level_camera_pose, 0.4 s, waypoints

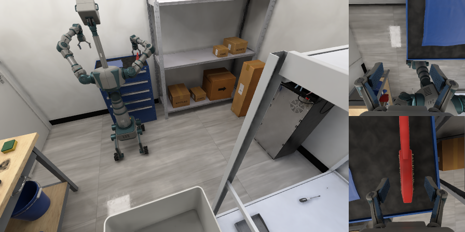R -521 712 2039, -5 96 28, 99 1 16, 76. L -1046 555 1830, 0 100 0, 97 0 25, 96. Base. Camera 1785, -2 67 74, 100 3 0
R370678760495596528599501516076 L239639708500600500597500525096 B500500500

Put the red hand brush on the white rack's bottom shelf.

R369692762496596529599500516076
